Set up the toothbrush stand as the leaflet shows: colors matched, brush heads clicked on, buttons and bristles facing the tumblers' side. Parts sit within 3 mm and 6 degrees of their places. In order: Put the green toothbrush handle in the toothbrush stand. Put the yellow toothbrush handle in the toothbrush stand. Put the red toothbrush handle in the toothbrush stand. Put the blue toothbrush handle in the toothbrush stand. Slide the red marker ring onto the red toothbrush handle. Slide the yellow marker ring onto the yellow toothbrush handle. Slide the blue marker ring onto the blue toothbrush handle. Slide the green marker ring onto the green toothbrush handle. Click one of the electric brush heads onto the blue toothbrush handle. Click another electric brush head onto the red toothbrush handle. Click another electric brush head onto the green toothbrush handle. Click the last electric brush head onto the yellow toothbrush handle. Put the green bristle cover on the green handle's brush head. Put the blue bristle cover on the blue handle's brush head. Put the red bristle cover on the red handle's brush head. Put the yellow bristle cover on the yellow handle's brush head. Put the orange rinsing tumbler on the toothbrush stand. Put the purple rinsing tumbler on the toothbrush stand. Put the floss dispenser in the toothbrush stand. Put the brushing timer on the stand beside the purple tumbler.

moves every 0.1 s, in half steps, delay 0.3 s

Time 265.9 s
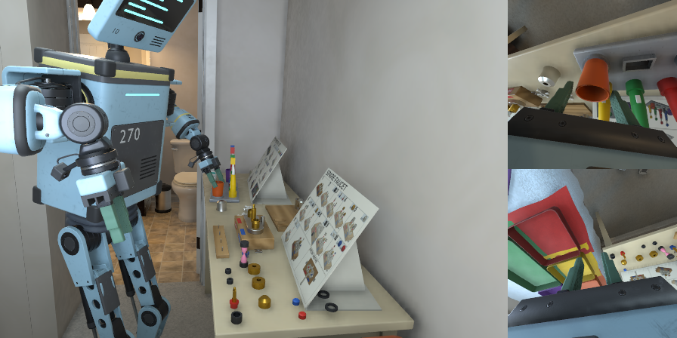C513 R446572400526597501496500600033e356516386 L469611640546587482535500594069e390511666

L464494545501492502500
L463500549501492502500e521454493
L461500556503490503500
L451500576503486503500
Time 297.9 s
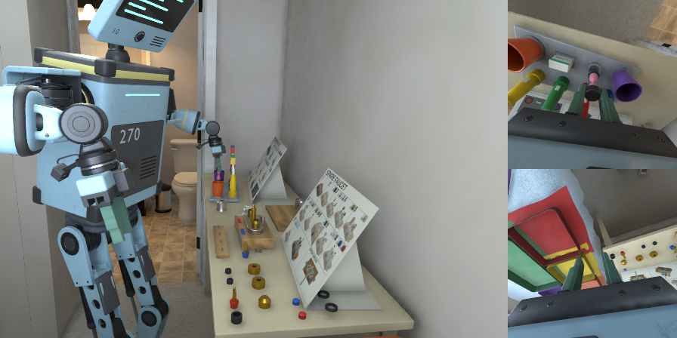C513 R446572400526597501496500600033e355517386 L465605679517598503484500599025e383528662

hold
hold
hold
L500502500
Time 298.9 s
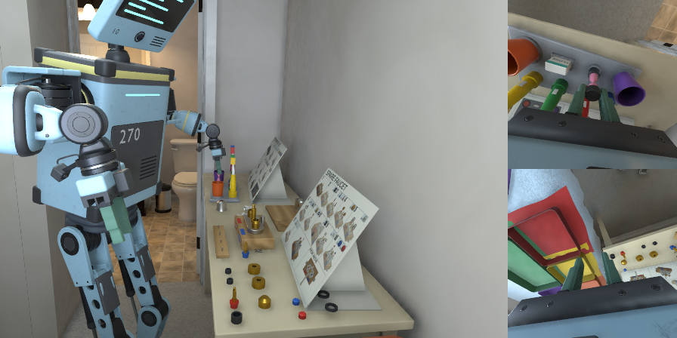C513 R446572400526597501496500600033e355517386 L465608679517598503485500599025e384528663

L500504500
hold
hold
hold
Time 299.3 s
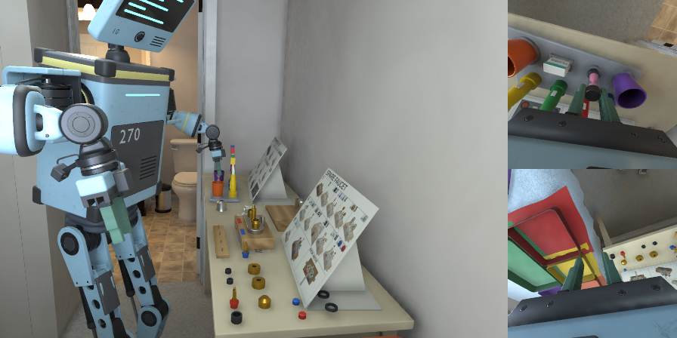C513 R446572400526597501496500600033e355517386 L465609679517598503485500599025e384528663

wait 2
L500502500
L500508500
L500512500
L500512500
L500510500
hold
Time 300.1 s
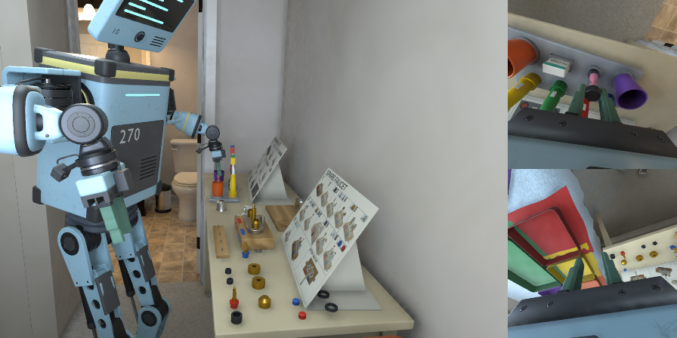C513 R446572400526597501496500600033e355517386 L465611679517598503485500599025e385529663

L500500500
hold
hold
hold
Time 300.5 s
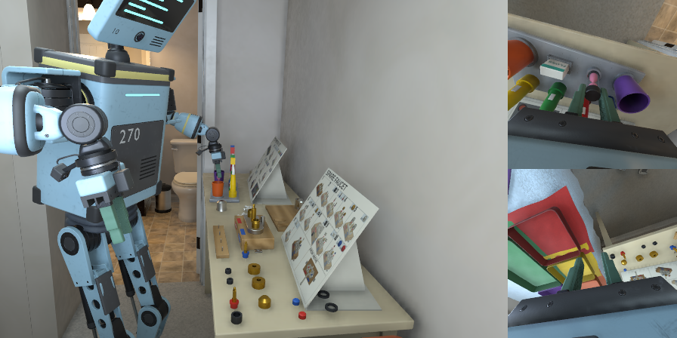C513 R446572400526597501496500600033e355517386 L465612679517598503485500599025e385529663

hold
hold
L500500500500500500515
L500500500500500500514
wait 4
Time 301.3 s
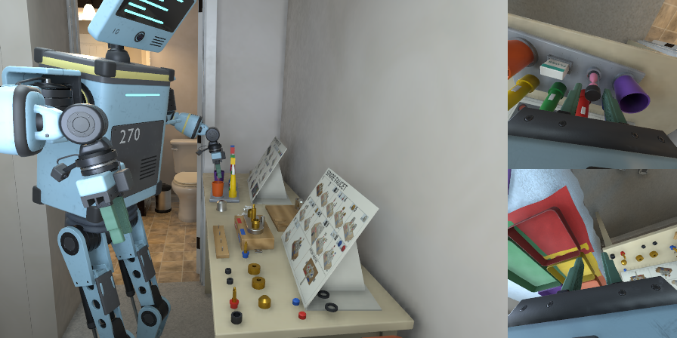C513 R446572400526597501496500600033e355517386 L465612679517598503485500599039e385529663

L500480500
L498456501500500500540
L483434505500498500540
L466422511500500500540e457472482
L456414514500500500534e449472476
L454418514e453470477
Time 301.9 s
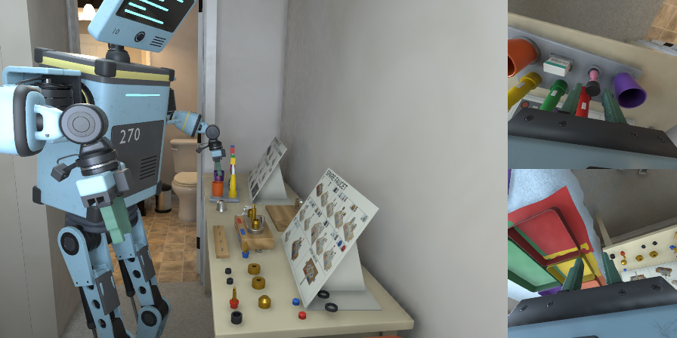C513 R446572400526597501496500600033e355517386 L465607679517598503485500599041e384527663

L466436511e467476481
L477456507
L483468505
L483468505e487470493
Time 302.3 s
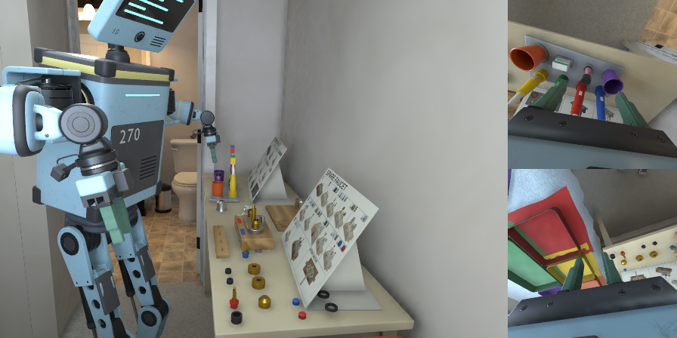C513 R446572400526596501496500600033e355517386 L456590682517598503484499599090e374520659

L483468505e499418496
L485472505e515376495
L489478504e531366490
L490480501497502499500e548366485
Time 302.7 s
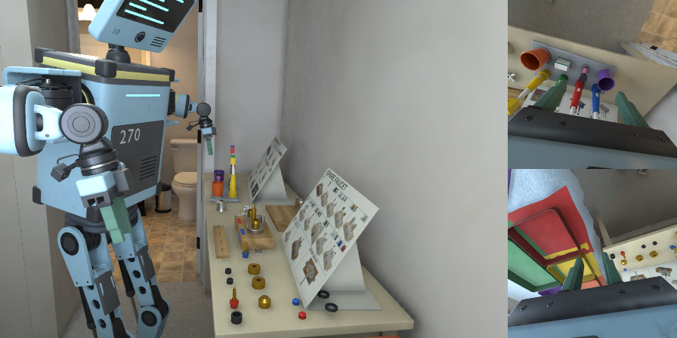C513 R446572400526596501496500600033e355516386 L452580683518598503484500599090e370510656

L490480503497500499500e561370481
L494486506502498499500e548416485
Le519470494
L498500501500500500500
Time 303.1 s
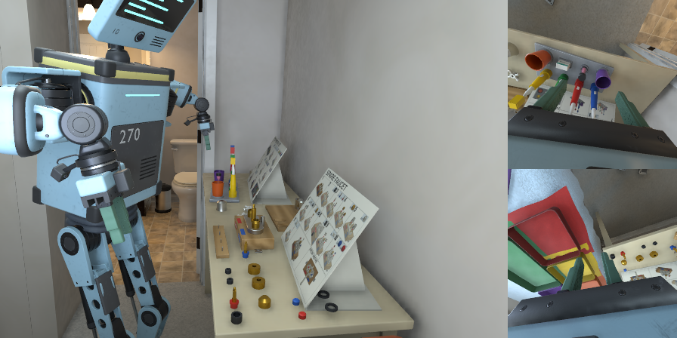C513 R446572400526597501496500600033e355517386 L449576684517598502485501599090e380481653

hold
hold
hold
E501500
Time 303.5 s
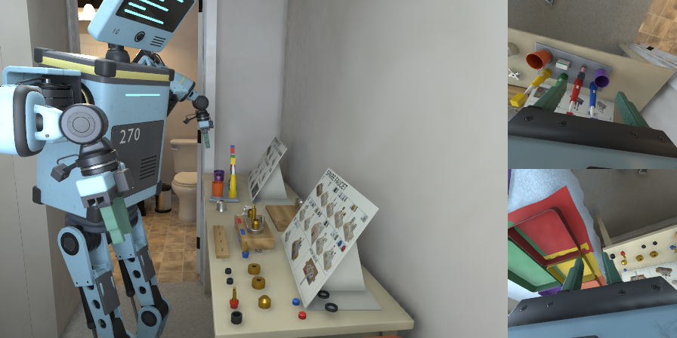C513 R446572400526597501496500600033e355517386 L448574685517598503484500599090e382477652

E514499
E540498
E574497
E607496
E631496
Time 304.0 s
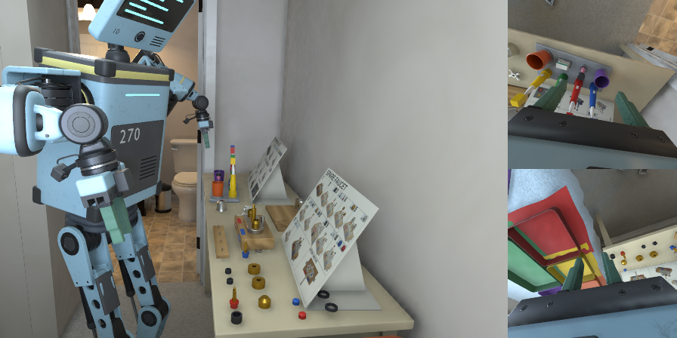C513 R446572400526597501496500600033e355517386 L448574685517598503484500599090e382477652

E643495
E641495
E627495
E601496
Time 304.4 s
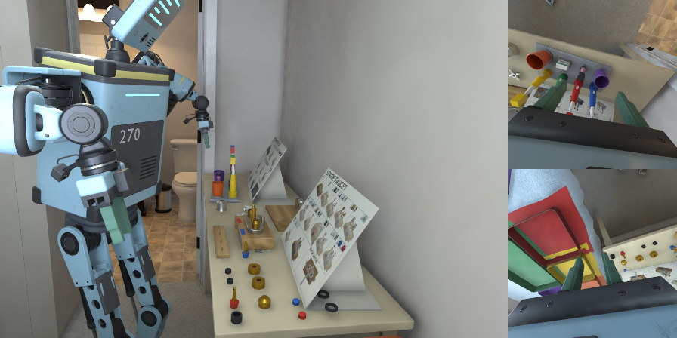C513 R446572400526597501496500600033e355517386 L448574685517598503484500599090e382477652

E566497
hold
hold
hold
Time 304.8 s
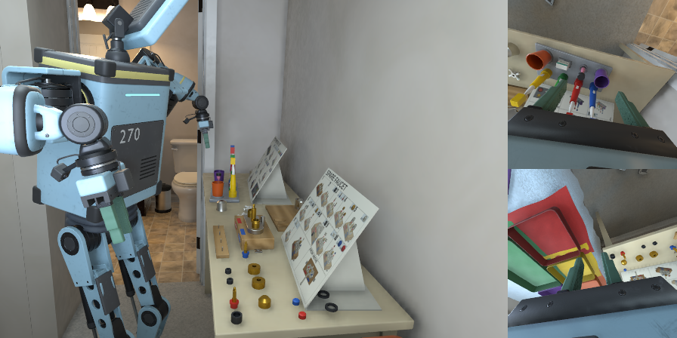C513 R446572400526597501496500600033e355517386 L448574685517598503484500599090e382477652

hold
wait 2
L511500483500502500480
L522498466500504497500
L529496453500504497500
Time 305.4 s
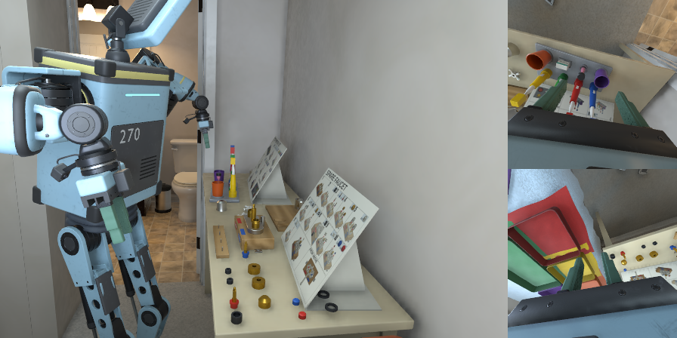C513 R446572400526597501496500600033e355517386 L448574685517598503484500599090e382477652

L531494449501504496500
L532496445501506496500
L532496447500506494500
L534496446499504496500
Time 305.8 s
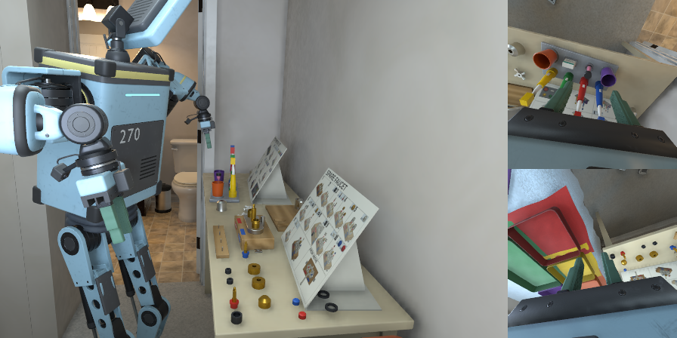C513 R446572400526597501496500600033e355517386 L452574679519598503486500599070e384476652

L532496447499504496500
L529498453500506497500e527482498
L524498462500504497500
L514498477
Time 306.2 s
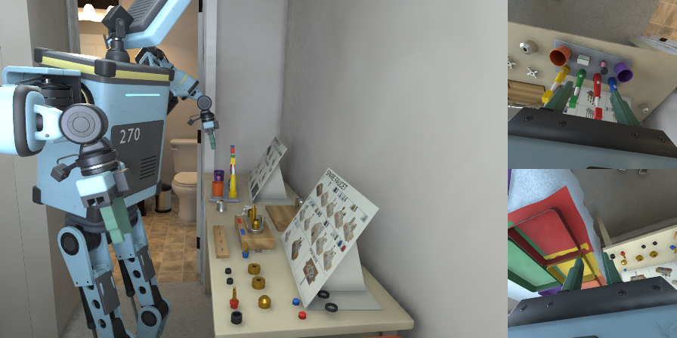C513 R446572400526597501496500600033e355517386 L459573667522598502489500599070e388472651

hold
hold
hold
hold
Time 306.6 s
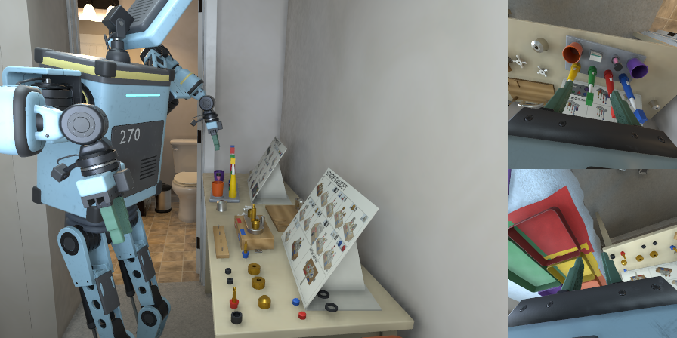C513 R446572400526597501496500600033e355517386 L464572659524597502492500600070e392469651

hold
hold
hold
hold
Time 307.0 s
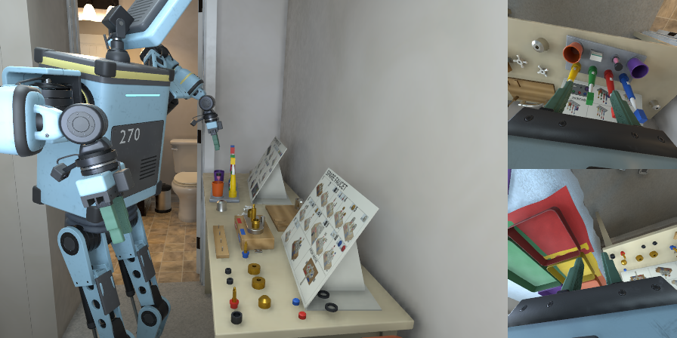C513 R446572400526597501496500600033e355517386 L464572659524597502492500600070e392469651

hold
hold
hold
hold
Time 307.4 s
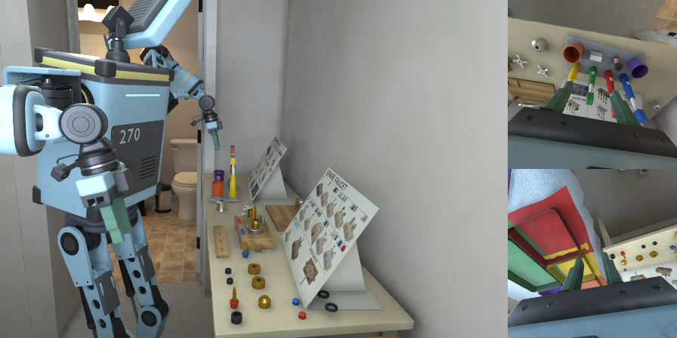C513 R446572400526597501496500600033e355517386 L464572659524597502492500600070e392469651

hold
hold
hold
hold
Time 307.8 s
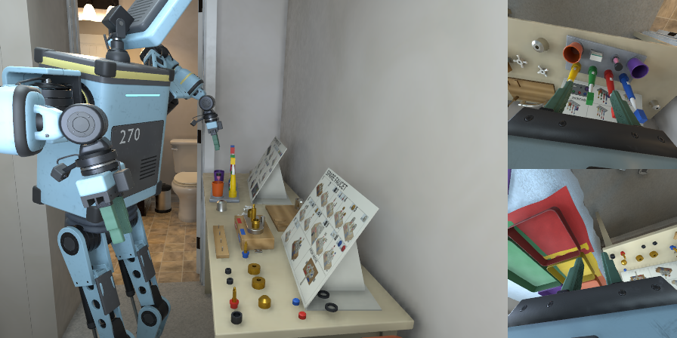C513 R446572400526597501496500600033e355517386 L464572659524597502492500600070e392469651

done
